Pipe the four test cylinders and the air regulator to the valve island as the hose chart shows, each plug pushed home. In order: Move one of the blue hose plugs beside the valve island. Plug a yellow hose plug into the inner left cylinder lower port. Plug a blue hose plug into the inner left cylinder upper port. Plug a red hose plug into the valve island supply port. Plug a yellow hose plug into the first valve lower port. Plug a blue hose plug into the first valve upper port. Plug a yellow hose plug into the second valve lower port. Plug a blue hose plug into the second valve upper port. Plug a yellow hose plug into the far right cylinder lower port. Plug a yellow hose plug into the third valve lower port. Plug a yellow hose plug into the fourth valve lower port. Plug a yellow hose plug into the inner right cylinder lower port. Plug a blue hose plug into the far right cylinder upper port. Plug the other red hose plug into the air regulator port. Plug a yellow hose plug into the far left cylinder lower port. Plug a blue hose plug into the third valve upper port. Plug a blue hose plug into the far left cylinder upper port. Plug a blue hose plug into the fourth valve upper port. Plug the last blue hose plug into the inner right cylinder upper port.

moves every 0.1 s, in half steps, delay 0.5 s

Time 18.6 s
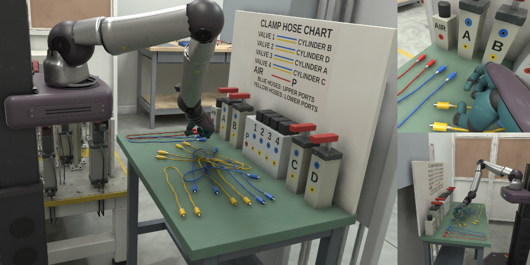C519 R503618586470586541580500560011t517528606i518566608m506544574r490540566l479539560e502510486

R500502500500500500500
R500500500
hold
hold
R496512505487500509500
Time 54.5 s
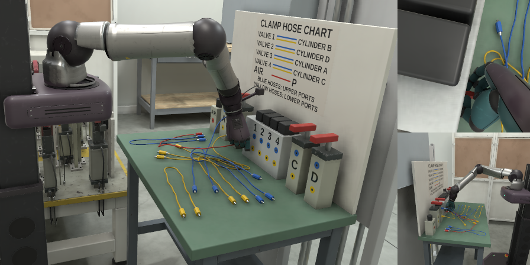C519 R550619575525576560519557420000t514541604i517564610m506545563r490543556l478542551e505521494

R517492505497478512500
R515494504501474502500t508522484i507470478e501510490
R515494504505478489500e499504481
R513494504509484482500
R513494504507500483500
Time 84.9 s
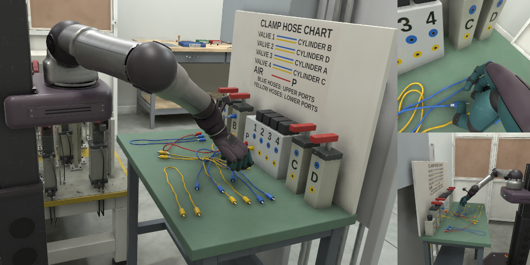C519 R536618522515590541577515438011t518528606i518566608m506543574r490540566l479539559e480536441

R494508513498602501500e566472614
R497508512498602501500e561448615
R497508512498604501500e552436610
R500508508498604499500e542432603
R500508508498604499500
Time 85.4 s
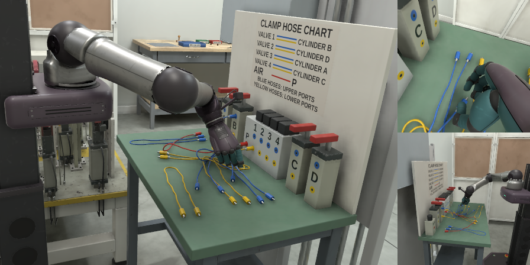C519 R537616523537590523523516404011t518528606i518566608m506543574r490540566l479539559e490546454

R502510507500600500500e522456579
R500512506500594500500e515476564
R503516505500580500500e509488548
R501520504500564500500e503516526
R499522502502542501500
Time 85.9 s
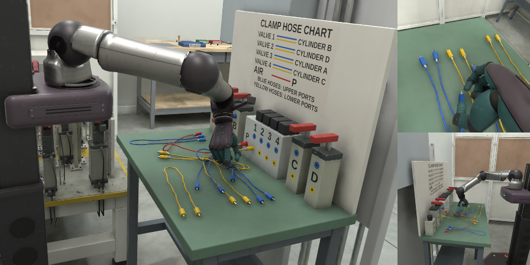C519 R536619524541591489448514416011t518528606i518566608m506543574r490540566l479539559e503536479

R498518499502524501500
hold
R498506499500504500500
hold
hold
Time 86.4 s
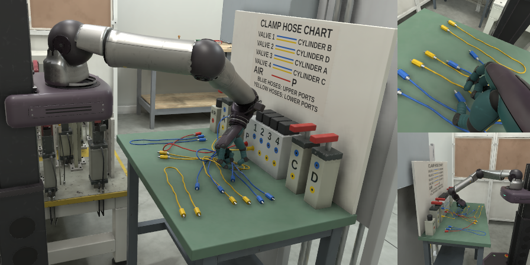C519 R537622524530590469411514456011t518528606i518566608m506543574r490540566l479539559e505534488

hold
hold
R497502497497498497500
R495508495493496496500
R494518490487494494500
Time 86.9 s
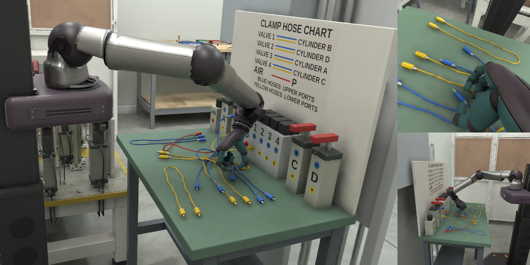C519 R536624524526591466407514466011t518528606i518566608m506543574r490540566l479539559e505536489

R495526488485494494500
R494532490487494494500
R496530493491496495500
R497524497495498496500
R496516499
R498508499
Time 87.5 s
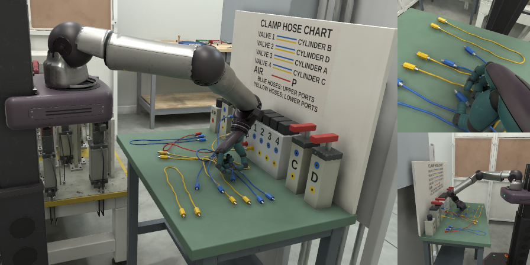C519 R536626523528588463408514463011t518528606i518566608m506543574r490540566l479539559e505537489

R498504499
hold
hold
Rt500505500i500495500
hold
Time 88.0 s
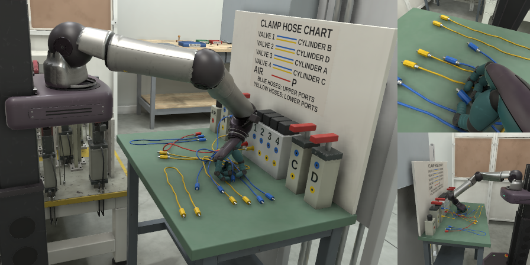C519 R536631522531585459409514461011t518528606i518565608m506543574r490540566l479539559e505540493

hold
Rt500502500i500495500
Rt500497500
Rt501503498i501495498m500500499
Rt502515492i503486491m500500497r500501498l500501498
Rt503526485i505479484r500500497l501500497
R498498499t503527483i505477483m500500497r500500497l501501497
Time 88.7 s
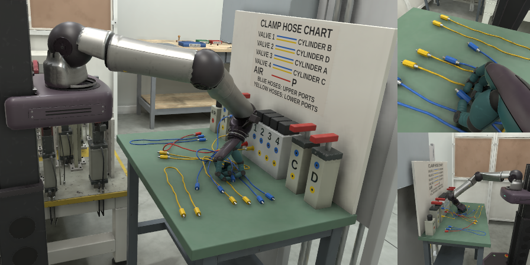C519 R536632522531586459409514461005t518532606i518561608m506543574r490540566l479539559e505540493

R498492499m500500497r500500497l501501498
R498480499500494500500t504527481i506476482m500500497r500500497l501500498
R498466499500484500500t504527480i506475481m500500497r500500497l500500498
R499450502500468500500t504528479m500500497r500500497l500500498
R498440508500452500500
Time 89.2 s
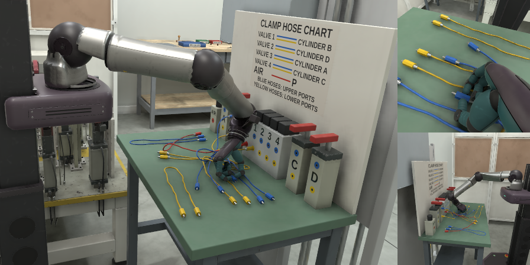C519 R536632522531586459409514460002t518534606i519558607m506543572r490540563l479539557e505540493

R499436518500438500500m500500497r500501498l500501498
R500438529498426499500
R502442538498420499500e497436503
R504448545498416499500i506474479m500501498r500501498l500501498e496442501
R505454549502416499500
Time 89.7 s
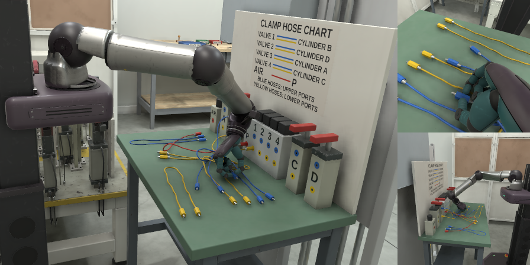C519 R536626522536586463414514451001t518535607i518558608m506543567r490540559l479540554e505533491

R506460554509416498500
R507464556518416497500m500501499r499502499
R507466558528420497500
R508470560539424502500
R512474561546428507500e472478407
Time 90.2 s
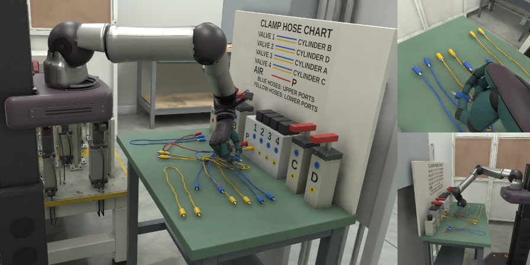C519 R537615529549585482446514417001t518535607i518558608m506544564r490541557l478541552e505523491

R516482563547434511500e474502408
R522492564544442514500
R527502561538454513500
R531514554528468510500
R527518543519480507500
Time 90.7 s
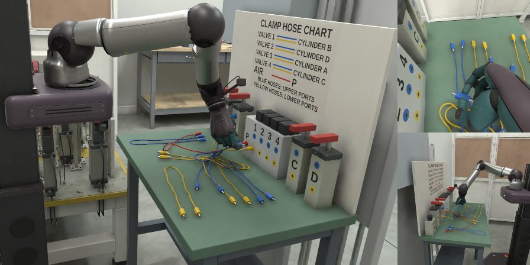C519 R539608543547584528503530405001t518535607i519558608m506545562r490543556l478542551e501511480

R519518530
R510512517
hold
R501502502
hold
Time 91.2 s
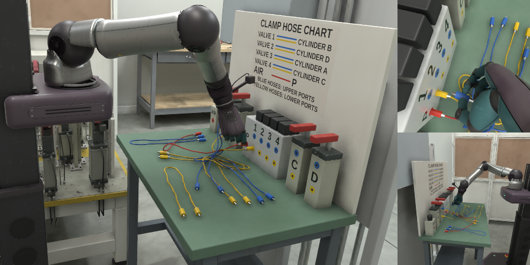C519 R543607556526575561530553421001t518535607i519558608m506545562r490543556l478542551e498515471

hold
hold
R506496502504498495500
R515494504504496493500
R519494505504496493500
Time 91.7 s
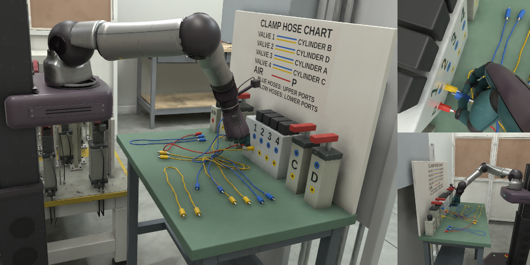C519 R546610560522573565532557425001t518535607i519558608m506545562r490543556l478542551e499518472

R519496507
R514498508
R513498506
R511498505
R509496505
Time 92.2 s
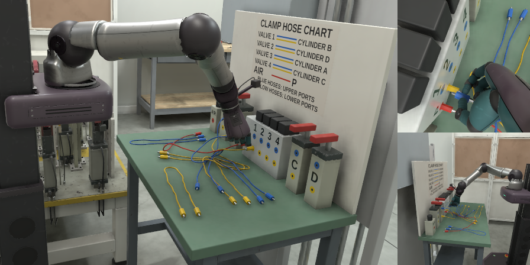C519 R547609560523572566534558426001t518535607i519558608m506545562r490543556l478542551e499518472

R507496504
hold
hold
hold
R503496505499508502500
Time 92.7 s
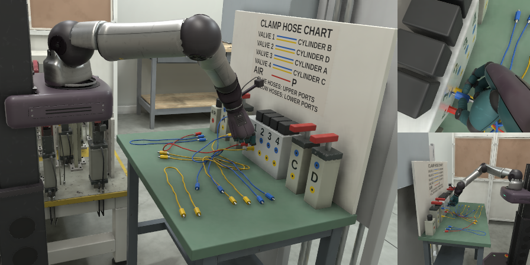C519 R550609562523571567535558426001t518535607i519558608m506545562r490543556l478542551e500519473

R504496507496516505500
R508494508
R512494508
R516494509500504500500e505510512
R522494510
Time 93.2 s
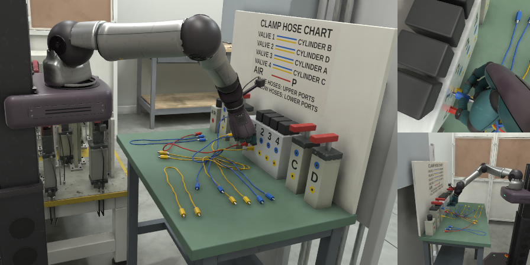C519 R551609562523571566535558426001t517535607i519558608m506545562r490543556l478542551e500519474

R523494513
R527492514
Rt507525482
hold
hold
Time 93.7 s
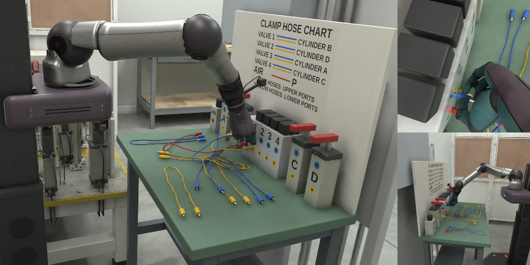C519 R552609563526573564528557423001t516536607i518559609m506545562r490543556l478542551e501519476

hold
R507492504t504513492i504484490
R500492500t501500500i500499500
R498492499t500498500i500502500
Rt500495501i500504500
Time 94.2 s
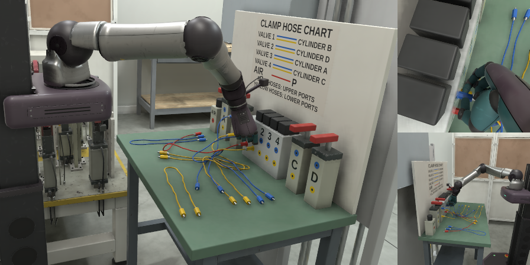C519 R553609564526573563527557423000t514537605i518560609m506545562r490543556l478542551e502520478

R493492496t500492500i499507499m500499503r500499502l500499501
R489484489t502493500i499506498m500499506r501496503l501497503
R482470474496504501500t503496501i500503499m500500507r500499505l500499504
R470460458490508499500i500499499m500500506r500499504l500499503
R446458439477516500500m500500505r500501505l500500506
R428466422465526499500m500499504r500499505e487440503
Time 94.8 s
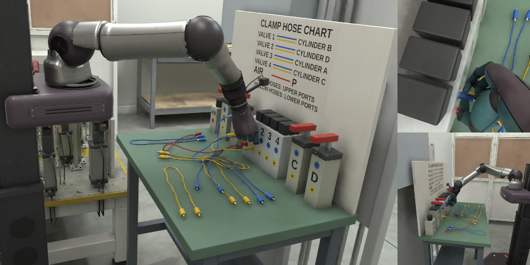C519 R554608564526572564528557423007t514533606i518564609m506545563r490543556l478542551e501519477

R433484398450538501500m500500502
R451502376441548504500m500500502r500500502
R473514360437556509500r500500501
R487522353438562514500
R494524351447570518500e513524522
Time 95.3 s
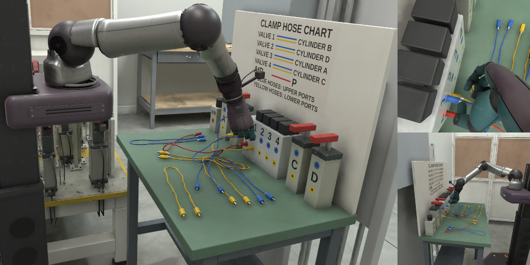C519 R548602556530577557524552418012t517528607i517566608m506544572r490541563l478539557e499513474

R498526352460578518500e510538501
R499530354475580514500e505546474
R497538362487580509500
R498546389495566505500
R497552420498552501500
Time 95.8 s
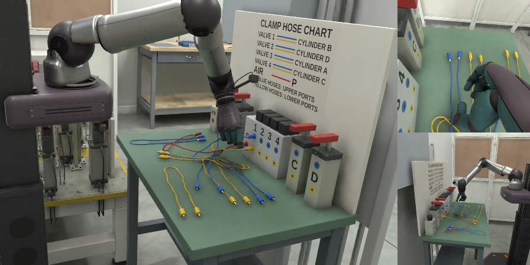C519 R541604529537592511490516402011t517529607i517566608m506544574r490540566l478540559e499506480

R498546456500534500500
R498534479
R498518493
hold
hold
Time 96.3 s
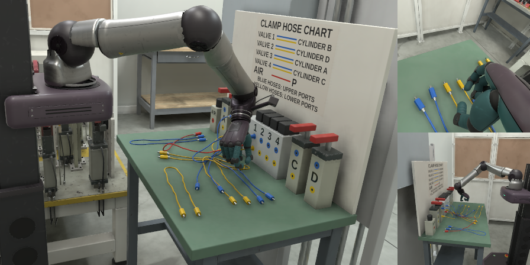C519 R540612501526595481441500419011t517529607i517566608m506544574r490540566l478540559e500514475

hold
R499504498498500499500
R500510492499502498500
R502520486497502497500
R504526478495502495500
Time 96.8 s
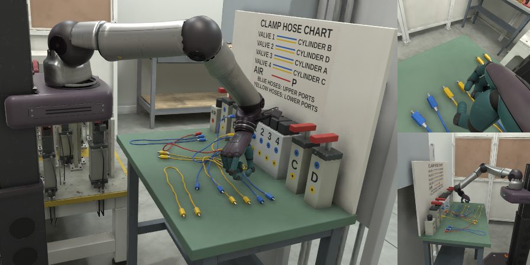C519 R540617497524595479432500426011t517529607i517566608m506544574r490540566l478540559e500519474

R506534472493504494500
R506538471493504494500
R506540471493504494500
R506540472495502495500
R502538480497502495500
R500536485497502497500
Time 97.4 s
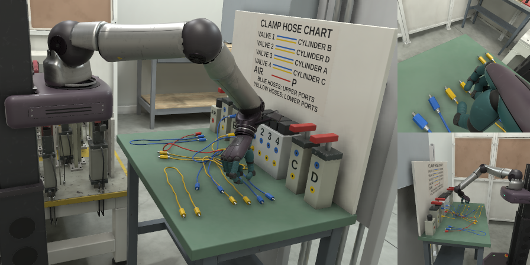C519 R540620495525594477432500427011t517529607i517566608m506544574r490540566l478540559e501521474

R500528494
R499520498
hold
hold
Rr500500501
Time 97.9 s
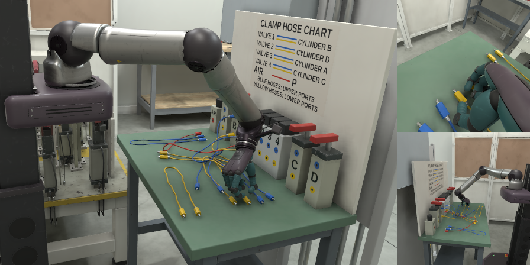C519 R542629489528592472430500429011t517529607i517566608m506544574r490540566l478540559e501527474

hold
Ri500499500
hold
R498506499506500502500r499501501
R499506498516500511500m500500501
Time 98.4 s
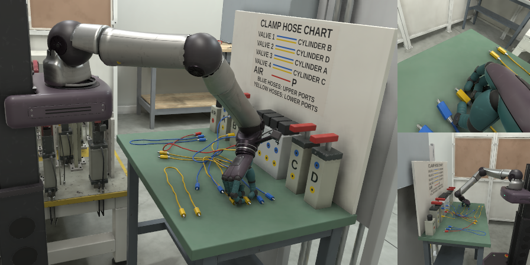C519 R542631488527592471429499429011t517529607i517566608m506544574r490540566l478540559e502529476

R499504498519500514500
R499504498516500511500
Rr500501500
hold
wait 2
Rt501505500i501495500r500499500
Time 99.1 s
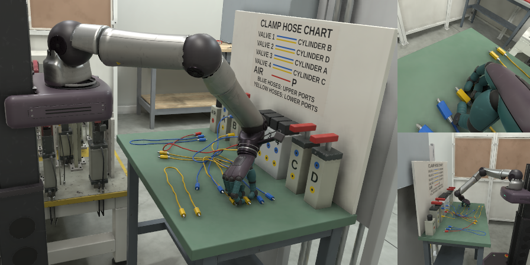C519 R542632488522595477429499429011t517529607i518565608m506544575r490540567l478540559e501529473

Rm500500499
Ri500495500
Ri500495500
Rt500502498i500495498r500500499
Rt501513492i503486491m500500498r500500497l501500498
Rt503523485i505479484m500500497
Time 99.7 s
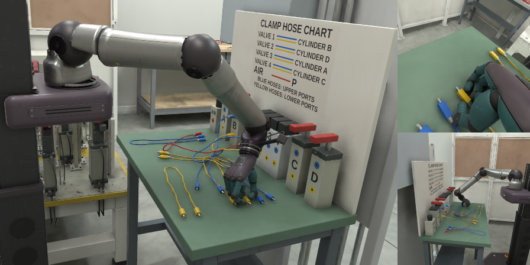C519 R542632488520596479429500429009t517529607i518564608m506543575r490541566l478540559e501529473

Rt503524484i505479483m500500497r500500497l501501497
R498500501t504525484i506476483m500500497r500500497
R498494501t504525483m500500497r500500497l501500498
R498478501500494500500i506475481m500500497r500500497l500500498
R497458503500486500500m500500497l500500498e494472486
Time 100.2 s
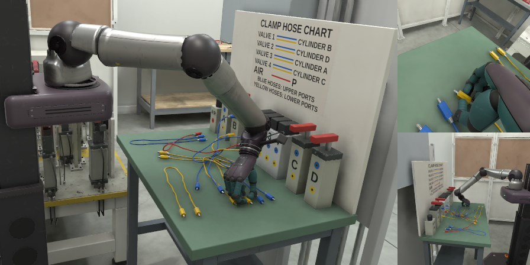C519 R542632488520596479429500429002t518534606i518558607m506543573r490540565l478540559e501529473

R497436518500472500500t503522485i505478483m500500497r500501497l500500498e493450490
R498424543500456500500t502518488i504481487m500500497l500501498
R500424573500440500500t502514491i503485490m500500497r500501497l500501498
R501432600502428499500t501511493i502487492m500500497r500501497l500501498
R501442616509424498500m500501498l500501498
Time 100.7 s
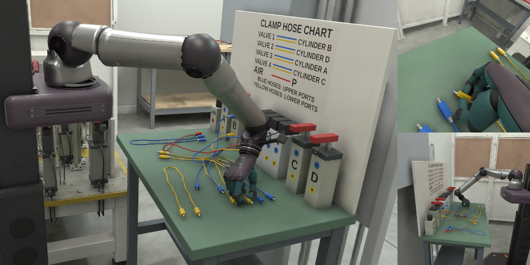C519 R542630489521596480431500428000t518535606i518558608m506543568r490540560l479540555e500527472

R501448623519422497500r500501499
R501454625532426496500t503512493i495489492m500502500r500502500e486458490
R502456627544430500500m500501500e481470470
R504468628551434504500t505515491i494488491e483492458
R512482630556438507500t506518488i495486489
